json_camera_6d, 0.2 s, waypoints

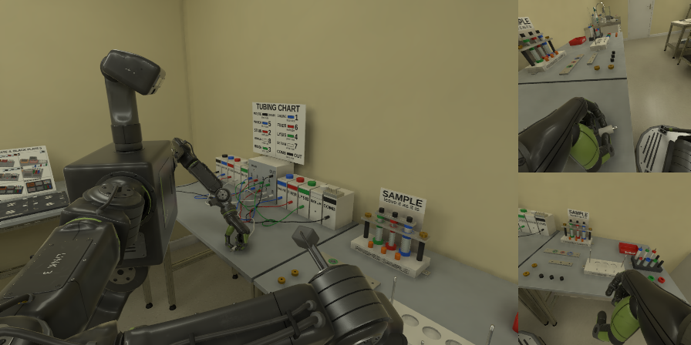R 143 256 455, -16 75 64, 92 -13 38, 17, tips 17 24 107, 17 69 107, 6 43 74, -10 40 66, -21 39 60. L -94 302 1088, -18 98 -13, -90 -11 42, 1, tips 18 -34 106, 20 -57 108, 7 -43 70, -10 -40 62, -21 -39 56. Base. Camera 1445, -1 -96 -28
{"right": {"position": [0.143, 0.256, 0.455], "rotation": [-0.363, -0.649, 0.668, 0.918, -0.126, 0.377], "gripper": 0.017, "thumb": [0.017, 0.024, 0.107], "index": [0.017, 0.069, 0.107], "middle": [0.006, 0.043, 0.074], "ring": [-0.010, 0.040, 0.066], "little": [-0.021, 0.039, 0.060]}, "left": {"position": [-0.094, 0.302, 1.088], "rotation": [-0.396, -0.189, -0.899, -0.901, -0.112, 0.420], "gripper": 0.001, "thumb": [0.018, -0.034, 0.106], "index": [0.020, -0.057, 0.108], "middle": [0.007, -0.043, 0.070], "ring": [-0.010, -0.040, 0.062], "little": [-0.021, -0.039, 0.056]}, "base": [0.000, 0.000, 0.000]}

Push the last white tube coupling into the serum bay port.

{"right": {"position": [0.143, 0.256, 0.455], "rotation": [-0.363, -0.649, 0.668, 0.918, -0.125, 0.377], "gripper": 0.017, "thumb": [0.017, 0.024, 0.107], "index": [0.016, 0.069, 0.107], "middle": [0.006, 0.044, 0.073], "ring": [-0.010, 0.040, 0.066], "little": [-0.021, 0.039, 0.059]}, "left": {"position": [-0.094, 0.302, 1.088], "rotation": [-0.396, -0.189, -0.899, -0.901, -0.112, 0.420], "gripper": 0.000, "thumb": [0.019, -0.043, 0.101], "index": [0.021, -0.046, 0.102], "middle": [0.007, -0.043, 0.067], "ring": [-0.010, -0.040, 0.059], "little": [-0.020, -0.040, 0.055]}, "base": [0.000, 0.000, 0.000]}
